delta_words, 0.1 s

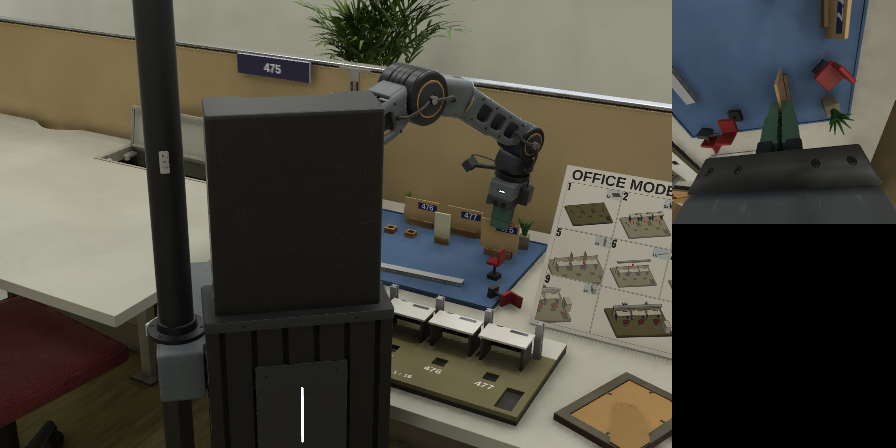R 346 724 1730, -12 99 7, 51 0 86, 2. Base. Camera 812, 0 39 92, 100 0 0

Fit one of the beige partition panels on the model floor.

R up 5 near 1 close 2 B500500500
